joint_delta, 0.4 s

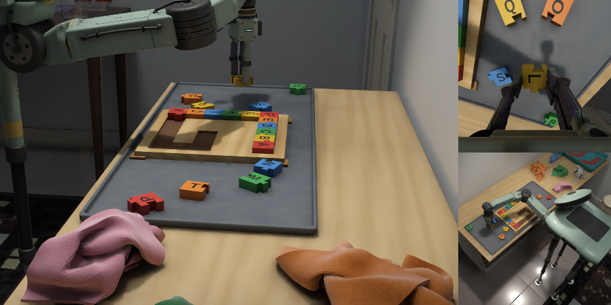R joints 8 99 -81 91 -81 99 -121, 655 334 88, 0 0 -100, -42 91 0, 42. Torso joints 556. Base. Camera 826 -1457 517, -11 93 -34, 99 12 1

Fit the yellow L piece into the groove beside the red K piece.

R508500501511503500524491 B500500500
